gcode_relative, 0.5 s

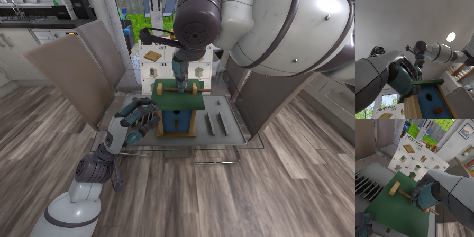R 663 -11 217, 1 1 -100, 100 1 1, 2, tips 22 49 153, 30 72 154, 5 71 155. L 550 76 187, 65 -76 0, 0 0 -100, 33, tips 21 -31 153, 30 -85 155, 6 -85 155. Base. Head 0 46. Camera 258 0 469, 70 0 -72, 0 -100 0

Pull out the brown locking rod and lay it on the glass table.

T1 G91 G1 X0.1 Y-1.4 Z0.8 A0.0 B0.0 C0.0 S0.0
T1 M100 (thumb) 0.4 -1.4 0.4
T2 G91 G1 X0.0 Y0.0 Z0.0 A0.0 B0.0 C0.0 S33.4
